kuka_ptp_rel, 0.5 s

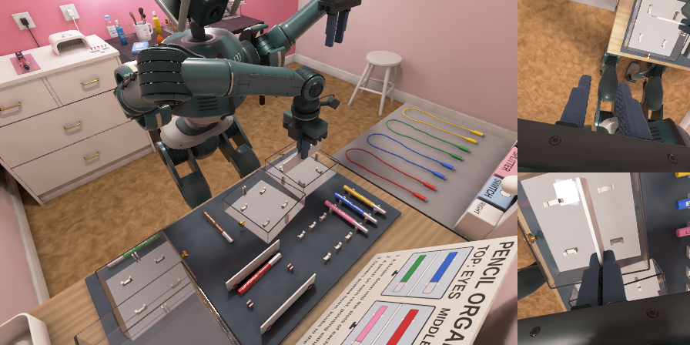R joints 121 4 -111 92 -58 70 -13, 404 56 116, 0 5 -100, 100 0 1, 2. L joints 147 50 -101 102 -46 114 -122, 323 235 354, 0 0 -100, 0 -100 0, 28. Torso joints 255. Base. Camera 761 -393 599, -56 45 -70, 65 76 -3

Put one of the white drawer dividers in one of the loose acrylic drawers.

R: PTP_REL {A1 0.19, A2 -4.83, A3 1.20, A4 -1.52, A5 1.16, A6 -0.84, A7 3.19}
R: GRIP(0.4)
L: PTP_REL {A1 -0.04, A2 0.07, A3 -0.02, A4 0.13, A5 -0.03, A6 -0.08, A7 0.02}
